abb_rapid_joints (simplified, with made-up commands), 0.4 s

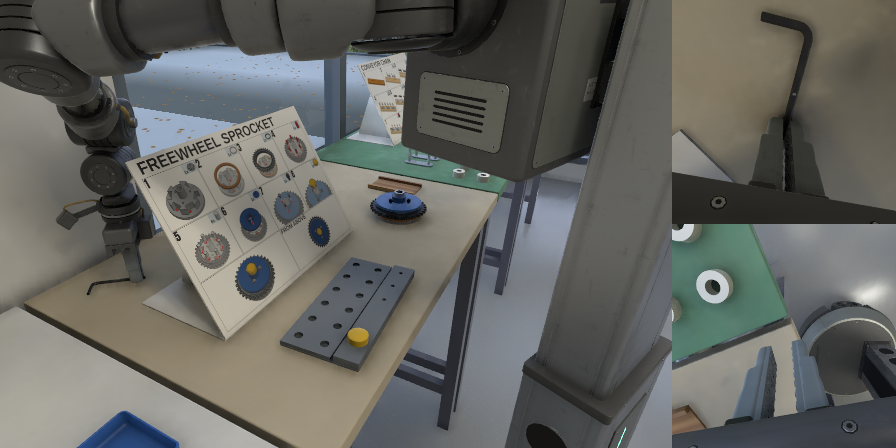R joints 95 71 -123 124 -65 -14 -143, 346 -442 973, 0 0 -100, -98 -21 0, 15. L joints 84 47 -122 78 -53 2 8, 524 447 893, 1 0 -100, 90 -43 1, 4. Torso joints 877. Base. Camera -264 600 1358, 70 -56 -45, -63 -78 0
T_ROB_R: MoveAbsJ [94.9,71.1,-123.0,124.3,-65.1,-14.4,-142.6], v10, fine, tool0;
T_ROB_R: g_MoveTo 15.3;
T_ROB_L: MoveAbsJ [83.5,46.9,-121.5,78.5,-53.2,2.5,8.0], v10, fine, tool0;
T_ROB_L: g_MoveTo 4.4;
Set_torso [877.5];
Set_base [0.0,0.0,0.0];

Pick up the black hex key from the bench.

T_ROB_R: MoveAbsJ [94.8,71.1,-123.1,124.2,-65.0,-14.5,-142.7], v10, fine, tool0;
T_ROB_L: MoveAbsJ [92.1,48.9,-122.0,85.7,-58.7,4.0,9.3], v150, fine, tool0;
T_ROB_L: g_MoveTo 0.0;
